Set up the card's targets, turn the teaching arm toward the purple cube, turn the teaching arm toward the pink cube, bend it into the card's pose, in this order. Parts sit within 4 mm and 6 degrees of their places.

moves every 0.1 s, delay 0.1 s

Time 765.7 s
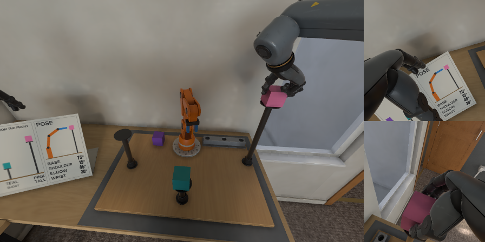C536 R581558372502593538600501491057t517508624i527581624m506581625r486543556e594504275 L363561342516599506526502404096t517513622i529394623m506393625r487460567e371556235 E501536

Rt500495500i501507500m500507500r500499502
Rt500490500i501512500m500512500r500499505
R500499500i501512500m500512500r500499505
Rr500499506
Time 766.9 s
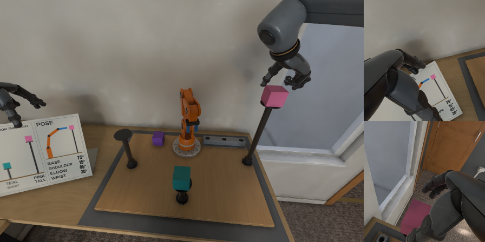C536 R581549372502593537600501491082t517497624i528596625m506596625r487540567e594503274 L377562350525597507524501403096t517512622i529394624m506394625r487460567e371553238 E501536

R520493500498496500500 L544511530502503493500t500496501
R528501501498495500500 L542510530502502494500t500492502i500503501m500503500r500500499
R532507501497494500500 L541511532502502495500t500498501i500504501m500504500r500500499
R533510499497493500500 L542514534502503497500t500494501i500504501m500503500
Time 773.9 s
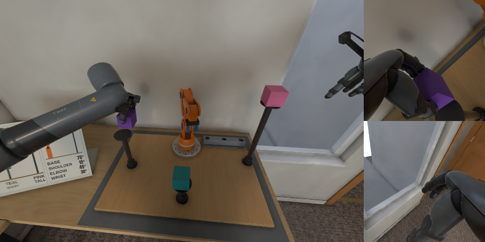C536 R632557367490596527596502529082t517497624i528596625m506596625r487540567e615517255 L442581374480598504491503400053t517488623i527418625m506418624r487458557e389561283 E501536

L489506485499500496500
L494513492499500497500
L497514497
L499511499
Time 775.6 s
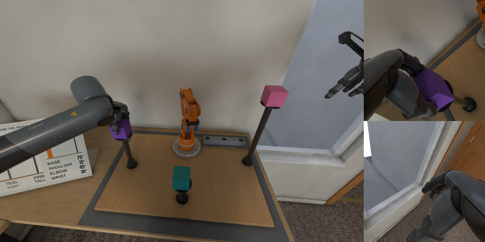C536 R632557367490596527596502529082t517497624i528596625m506596625r487540567e615517255 L437589367487599503492502400053t517488623i527418625m506418624r487458557e383563273 E501536

Lt500497500i500502500m500501500
Lt500501500i500499500m500499500r500501500
L499500500t500501500r500501500
Lt500502500i500498500m500498500
L500500500t500502500i500497500m500497500
Lt500506500i501494500m500494500r500500502
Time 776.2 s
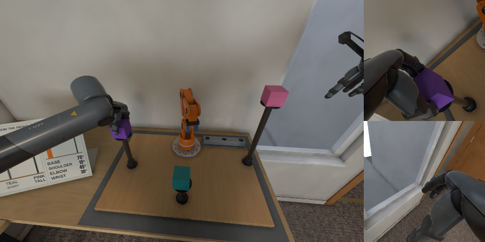C536 R632557367490596527596502529082t517497624i528596625m506596625r487540567e615517255 L437589367487599503492502400057t517491624i527417625m506417625r487458557e383563273 E501536

Lt500510500i501490500m500490500r500501505
Lt500510500i501490500m500490500r500502506
Lr500501506
L500499500r500500505
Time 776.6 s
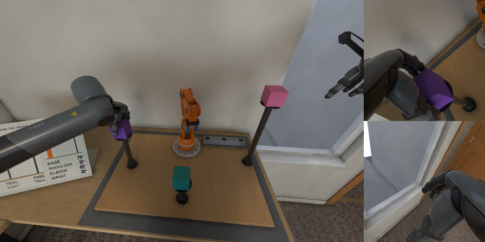C536 R632557367490596527596502529082t517497624i528596625m506596625r487540567e615517255 L437589367487599503492502400076t516500624i528407625m506407625r487460561e383563273 E501536

R490496501500499500500 L501492500
R477490503t500502500i500498500m500498500 L501484500r500500502e500491502
R465484505500498500500t500505500i500495500m500495500 L501478500
R457481505500497500500t500507500i499494500m500494500 L500477500
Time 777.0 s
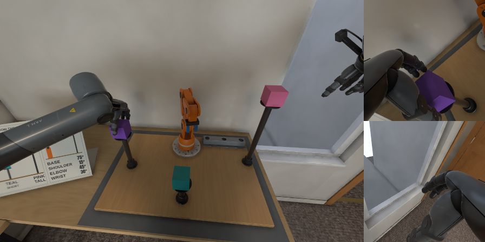C536 R629555367490596527595502530082t517497624i528596625m506596625r487540567e614517255 L437586367487599503492502400082t516503624i528404625m506404625r487460566e383561274 E501536

R452482505501496500500t500510500i499490500m500490500 L496479501
R450485505501496500500t500502500i500498500m500499500 L491482502500499499500
R449486505501497501500t500512500i500494500m500494499r500500498 L480488502500497498500
R449487505501497501500t500503500m500497500r500501500 L470495503500495497500
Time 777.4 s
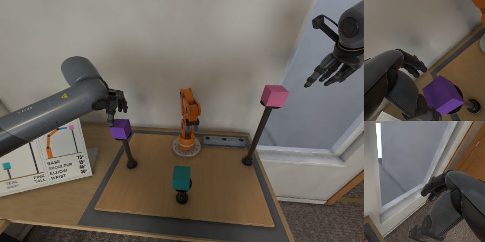C536 R607547370489595528594501535064t517506624i527586625m506587625r487540567e611512259 L436576368488599503493502400082t516503624i528404625m506404625r487460566e383558275 E501536

R448489505502496501500t500507500i499491500m500490500r500500501 L461502504500493496500
R447492506503496502500i500495500m500495500r500500501 L454506504500492495500
R448497506504496502500i500495500m500495500 L451507505500491496500
R449501505505496502500t500503500i500495500m500495500e487490510 L451504507500489497500
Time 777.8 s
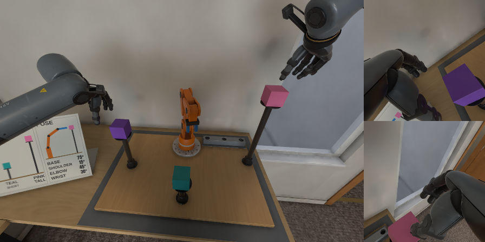C536 R584542372485594530592501540050t517513624i527580625m506580624r487540567e606508264 L419576369493600502503502400082t516503624i528404625m506404625r487460566e379556268 E501536

R453506504506496503500t500503500e489492508 L452501507500486498500
R456511503506496504500t500504500i500495500m500495500e491495507 L452499507501485499500
R458517504506495504500t499504500i500495500m500495500 L452499506501485499500
R457521505506495504500t499504500i500495500m500495500 L451500505500485499500
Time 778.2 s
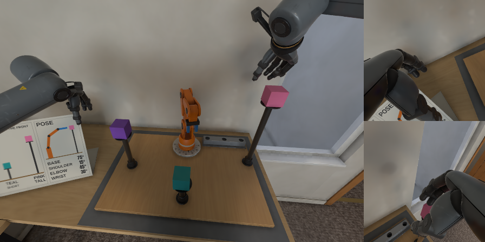C536 R563545374480591537589501545042t517516624i526574625m506575624r487540567e601505268 L398577372497600501522502403082t516503624i528404625m506404625r487460566e377554263 E501536

R457527506506494504500t500505500i500495500m500495500 L454500504500486499500
R459532506506494503500t500505500i500495500m500495500 L460500502501489499500e499497498
R461535505506495504500t500505500i500495500m500495500 L468499501501491500500e499497498
R462536505505495504500t500505500i500495500m500495500 L474498501501493500500e500497500
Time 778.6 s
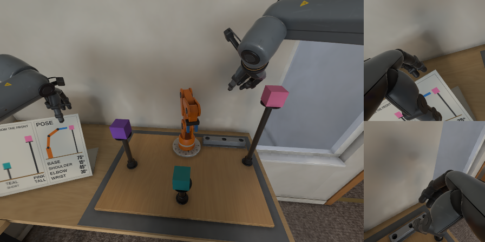C536 R543556377472586543585501553030t517522624i525568625m506569624r487540567e596505274 L377578373499600501541501409082t516503624i528404625m506404625r487460566e377554262 E501536

R466534505505495503500t500505500i500495500m500495500 L485498501500495500500
R471528505504495503500t500505500i500495500m500495500 L495499501
R478523504503496503500t500505500i500495500m500495500
R484519503503497502500t500506500i500495500m500495500
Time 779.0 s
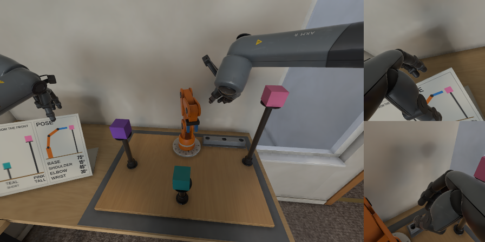C536 R528570379464581547581502559018t517527624i525562625m506562625r487540567e590507282 L370577374500600501548501412082t516503624i528404625m506404625r487460566e377553263 E501536

R491510501t500506500
R497503500t500506500
Rt500506498i500497499m500497499r500500499
Rt500502500i500500499m500499500r500499500
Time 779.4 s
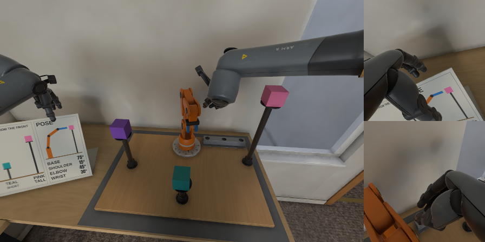C536 R523575380462579548579502561007t517534624i524557625m506558625r487540567e587509285 L370577374499600501548502412082t516503624i528404625m506404625r487460566e377553263 E501536

Ri500501500r500500501
Rr500500501
R497501499m500501500
R491505498e493497503
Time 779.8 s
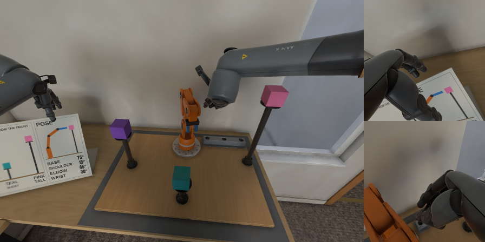C536 R523575380462579548579502561004t517536624i524558624m506556624r487540567e587509285 L370577374499600501548502412082t516503624i528404625m506404625r487460566e377553263 E501536

R487507496
R486505496
R486503495501502501500
R485501494501503501500
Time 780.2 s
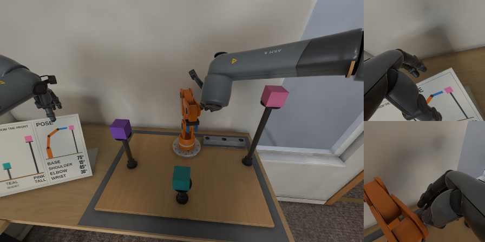C536 R518577379462579548580501561002t516539623i524558625m506557624r487540567e583508287 L370577374499600501548502412082t516503624i528404625m506404625r487460566e377553263 E501536

R480500493501504501500
R473500491502505501500t500494501
R467500492502505501500t500494501
R464500494502504501500t500493501 L498501499
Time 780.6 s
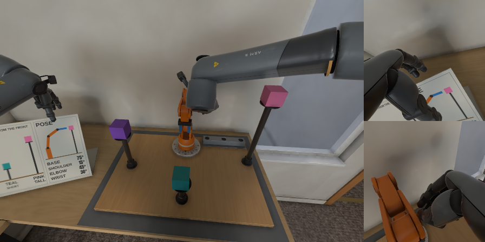C536 R509577376464577553583502555000t517541622i524558625m506557624r487540567e577508290 L370577374499600501548502412082t516503624i528404625m506404625r487460566e377553263 E501536

R464500496502503502500t501493502 L499500500
R465501499502502502500t501492502e469501508
R468502502502501501500t501494502
R470502506502500501500
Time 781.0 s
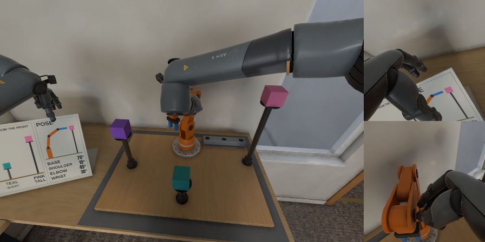C536 R494577375465575556586502551005t516537623i524558625m506557624r487540567e564508294 L370577374499600502548502412082t516503624i528404625m506404625r487460566e377553263 E501536

R475502509502500501500
R482501508t500502499i500499500
R489501506501499501500t500504499i500497499
R494500503i500495499
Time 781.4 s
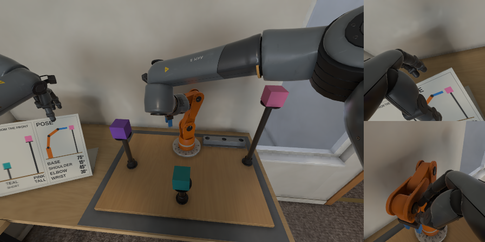C536 R485578378464573558586502551010t517533624i525561626m506557624r487540567e555510297 L370577374499600501548502412082t516503624i528404625m506404625r487460566e377553263 E501536

R498499499i499494498
R501500494i499493498
R502500491i499492498
R502500493
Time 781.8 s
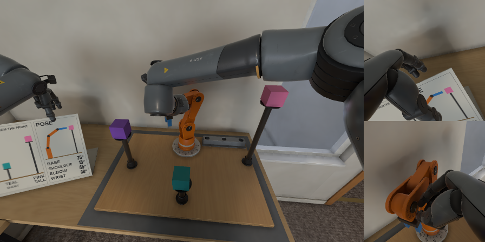C536 R485578377463573558586502552005t517536624i524557624m506557624r487540567e554510297 L370577374499600501548502412082t516503624i528404625m506404625r487460566e377553263 E501536

Ri500501500
hold
Ri500503501
hold
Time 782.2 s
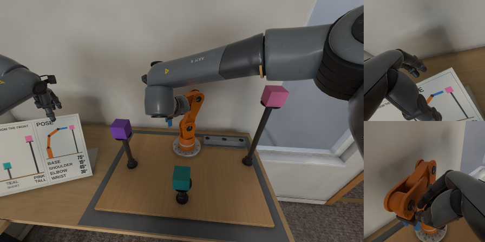C536 R486578376463573558585502552004t517536624i524556624m506557624r487540567e555510296 L370577374499600501548502412082t516503624i528404625m506404625r487460566e377553263 E501536

R500499499 L501500500
R505493493 L511497501501499499500
R513486486t499499500i500501500m500501500 L524494502502497498500t500498500m500502500
R524479484498499499500 L537492503502496497500t500495500i500503500m500505500
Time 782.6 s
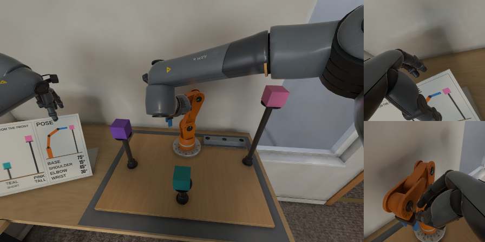C536 R487576374463573558585502552005t517536624i524557625m506557624r487540567e557509295 L373576374500600502549502413082t516503624i528404625m506404625r487460566e377553263 E501536

R534475486496498498500t500499500m500501500 L546490503502495496500t500494500i500505500m500507500
R541475492495497497500t500494500i501506500m500506500 L549489504502495496500t500490500i499510500m500510500
R546476498495496496500t500499500i500501500m500501500 L550489506503495496500t500488500i499510500m500512500
R547477501494497496500t500495500i501506500m500506500 L549490509503495496500t500489500i499510500m500512500
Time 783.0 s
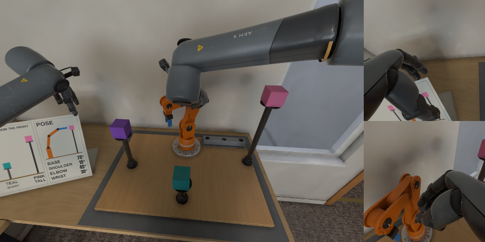C536 R502566369464577553584502555012t517532624i525561625m506561624r487540567e571503289 L392572376506600506556502417064t516494624i527412625m506413625r487460566e379555268 E501536

R548477500494497496500t500499500i500501500m500501500e538498476 L548492509502495497500t500490500i499510500m500512500
R548478499494497496500t500494500i501507500m500506500e534499475 L549493510502496497500t500491500i499511500m500512500
R546477498494498496500t500499500i500501500m500501500 L551494512502497497500t500498500i500505500m500505500
R546478499494499496500t500494500i501505500m500506500 L551496514501498498500t500498500i499507500m500505500e524502529
